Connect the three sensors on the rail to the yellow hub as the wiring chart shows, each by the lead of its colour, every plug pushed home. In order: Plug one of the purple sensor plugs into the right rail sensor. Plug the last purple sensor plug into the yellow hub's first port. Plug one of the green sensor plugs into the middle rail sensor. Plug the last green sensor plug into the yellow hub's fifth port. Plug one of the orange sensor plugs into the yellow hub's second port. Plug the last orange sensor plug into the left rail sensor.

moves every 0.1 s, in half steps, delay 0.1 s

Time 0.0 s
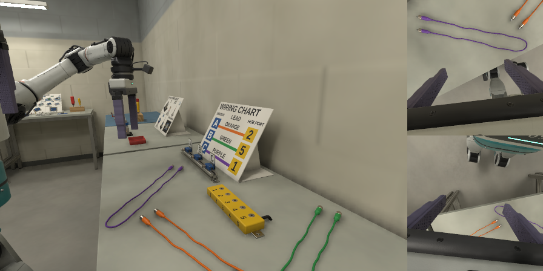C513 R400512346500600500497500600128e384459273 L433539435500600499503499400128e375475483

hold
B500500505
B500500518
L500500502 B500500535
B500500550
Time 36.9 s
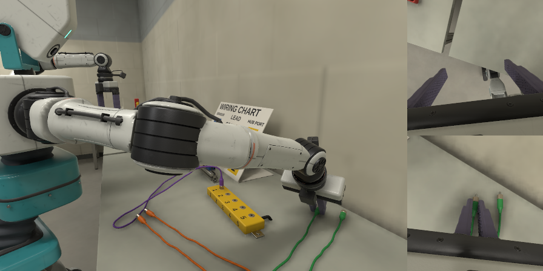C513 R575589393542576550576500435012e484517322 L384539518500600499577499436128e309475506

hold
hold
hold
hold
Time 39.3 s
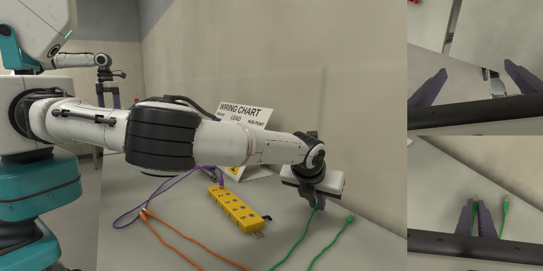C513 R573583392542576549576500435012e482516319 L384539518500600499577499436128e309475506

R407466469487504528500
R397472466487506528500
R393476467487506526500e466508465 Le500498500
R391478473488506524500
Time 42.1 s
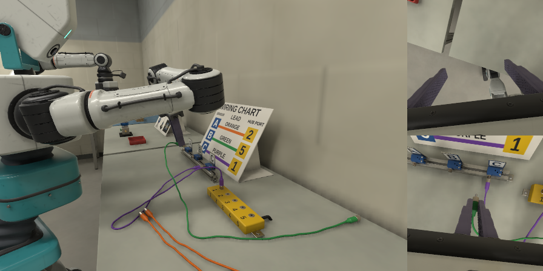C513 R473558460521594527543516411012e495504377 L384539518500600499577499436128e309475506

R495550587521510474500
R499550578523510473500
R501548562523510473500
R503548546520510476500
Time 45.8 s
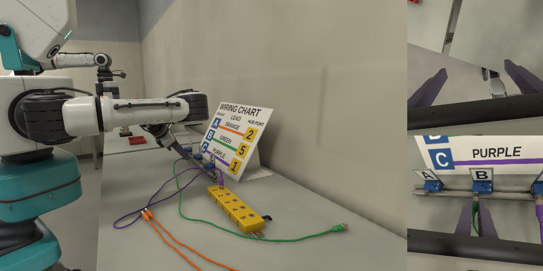C513 R477580489551574543538526411012e487517402 L384539518500600499577499436128e309475506

hold
R502500499500502498500
R499502498
hold
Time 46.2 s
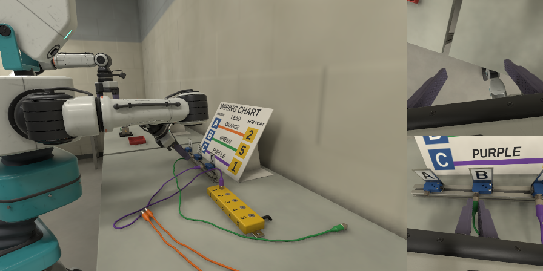C513 R477581489551574543538526411012e487517402 L384539518500600499577499436128e309475506

R499500496500500500500
hold
hold
hold
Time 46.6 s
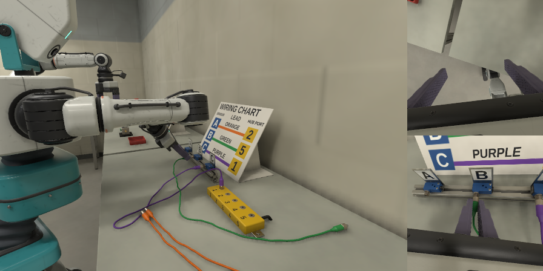C513 R477581489552573544538526411012e487517402 L384539518500600499577499436128e309475506

hold
hold
hold
hold
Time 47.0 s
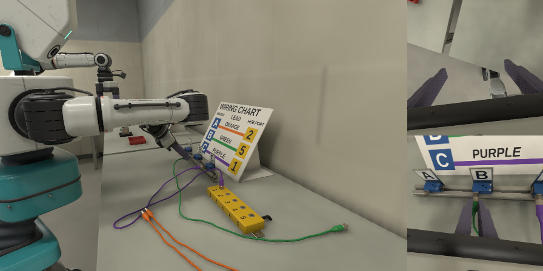C513 R477581489552573544538526411012e487517402 L384539518500600499577499436128e309475506

hold
hold
hold
hold
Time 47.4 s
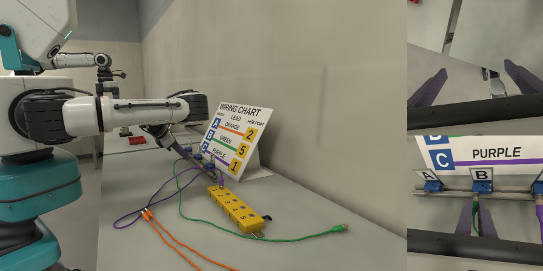C513 R477581489552573544538526411012e487517402 L384539518500600499577499436128e309475506

hold
hold
hold
hold
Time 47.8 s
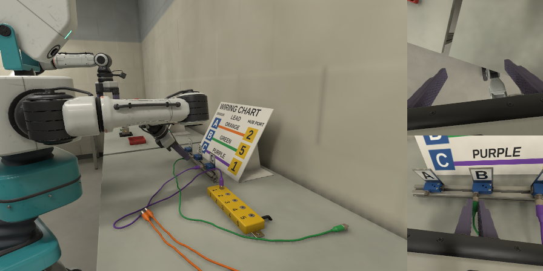C513 R477581489552573544538526411012e487517402 L384539518500600499577499436128e309475506

hold
hold
hold
hold
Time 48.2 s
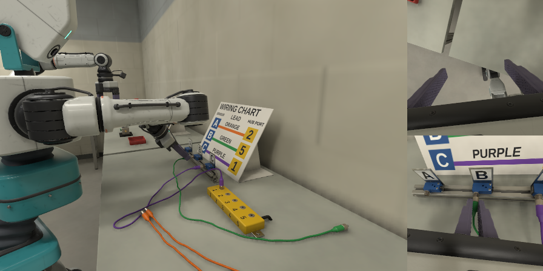C513 R477581489552573544538526411012e487517402 L384539518500600499577499436128e309475506

hold
hold
hold
hold
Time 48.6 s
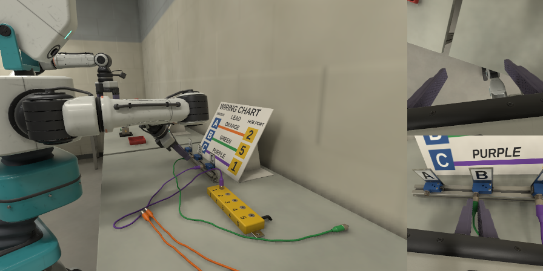C513 R477581489552573544538526411012e487517402 L384539518500600499577499436128e309475506

hold
hold
hold
hold
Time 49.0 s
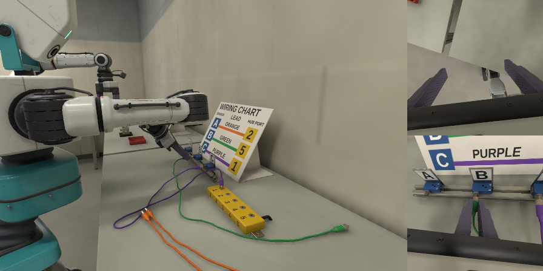C513 R477581489552573544538526411012e487517402 L384539518500600499577499436128e309475506

hold
hold
hold
hold
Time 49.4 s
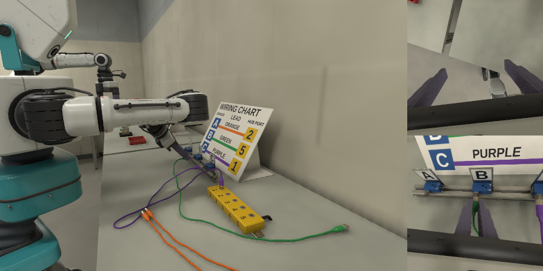C513 R477581489552573544538526411012e487517402 L384539518500600499577499436128e309475506

hold
hold
hold
hold
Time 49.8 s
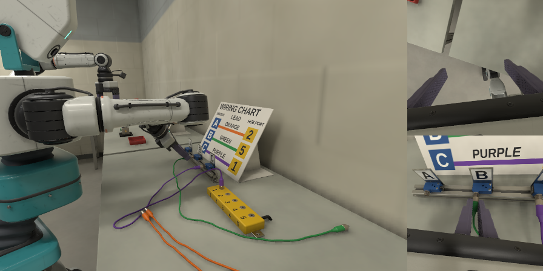C513 R477581489552573544538526411012e487517402 L384539518500600499577499436128e309475506

hold
hold
hold
hold
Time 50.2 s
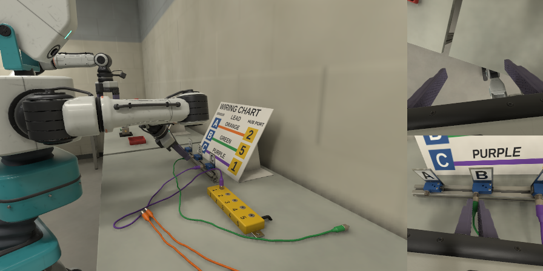C513 R477581489552573544538526411012e487517402 L384539518500600499577499436128e309475506

hold
hold
hold
hold
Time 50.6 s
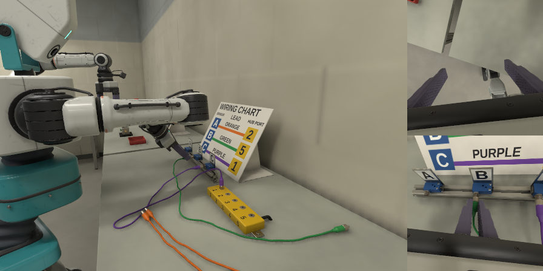C513 R477581489552573544538526411012e487517402 L384539518500600499577499436128e309475506

hold
hold
hold
hold
